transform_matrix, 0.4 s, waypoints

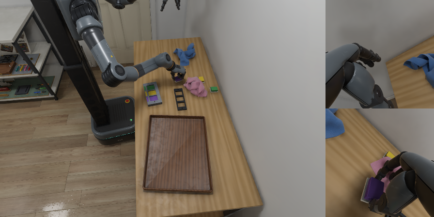R 534 -265 48, 2 0 -100, 100 -2 2, 23, tips 16 19 123, 26 73 125, 6 45 64, -13 42 57. L 588 146 311, 0 0 -100, -100 0 0, 96, tips 17 13 122, 29 -106 123, 6 -107 125, -18 -107 121. Base. Camera 209 -1118 953, 14 57 -81, 97 -25 -1
right matrix: 0.023 1.000 0.017 0.534 1.000 -0.024 0.004 -0.265 0.005 0.017 -1.000 0.048; gripper: 0.023; thumb: 0.016 0.019 0.123; index: 0.026 0.073 0.125; middle: 0.006 0.045 0.064; ring: -0.013 0.042 0.057
left matrix: 0.001 -1.000 -0.001 0.588 -1.000 -0.001 0.000 0.146 0.000 0.001 -1.000 0.311; gripper: 0.096; thumb: 0.017 0.013 0.122; index: 0.029 -0.106 0.123; middle: 0.006 -0.107 0.125; ring: -0.018 -0.107 0.121
base: 0.000 0.000 0.000

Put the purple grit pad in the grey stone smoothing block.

right matrix: 0.044 0.999 0.008 0.509 0.999 -0.044 0.004 -0.279 0.004 0.008 -1.000 0.073; gripper: 0.008; thumb: 0.018 0.032 0.121; index: 0.025 0.061 0.122; middle: 0.006 0.044 0.064
